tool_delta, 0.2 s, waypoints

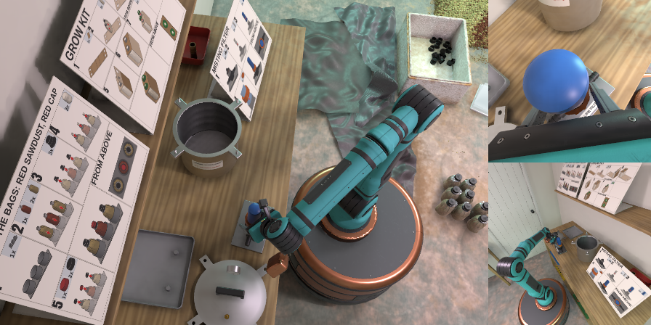R 59 1468 526, -38 78 50, 79 0 62, 74. Base. Camera 1546, 2 89 45, 100 -2 0

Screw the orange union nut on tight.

R499501499539500452500 B500500500
